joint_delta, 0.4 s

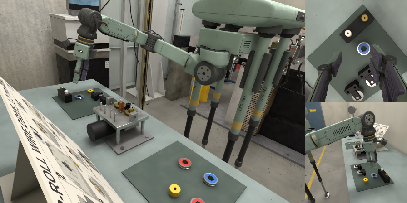R joints 83 100 -74 93 -86 93 50, 703 -325 111, 23 -8 -97, -61 -79 -8, 51. Torso joints 618. Base. Camera 958 459 390, -60 -68 -43, -77 63 9

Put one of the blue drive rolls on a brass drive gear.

R425521431356562577409500 B500500500
